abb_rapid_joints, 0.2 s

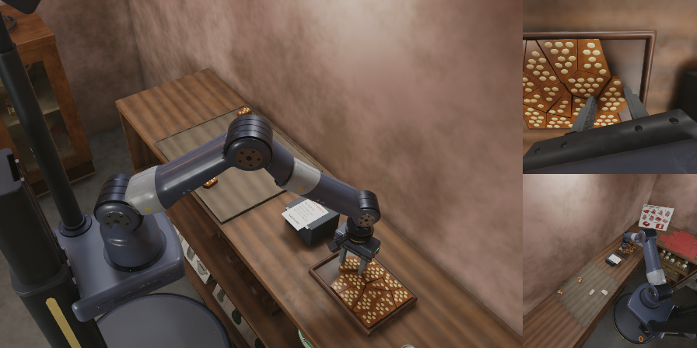R joints 31 63 59 0 59 128, 560 -296 40, -1 0 -100, -37 93 0, 48. Torso joints 497. Base. Camera -34 -854 1130, 35 63 -69, 87 -49 0
MoveAbsJ [30.5,62.7,58.8,-0.4,58.6,128.1], vmax, fine, tool0;
g_MoveTo 48.0;
Set_torso [496.5];
Set_base [0.0,0.0,0.0];

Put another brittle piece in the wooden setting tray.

MoveAbsJ [30.6,62.8,58.6,-0.4,58.7,127.9], vmax, fine, tool0;
g_MoveTo 43.2;
Set_base [0.0,0.1,0.0];
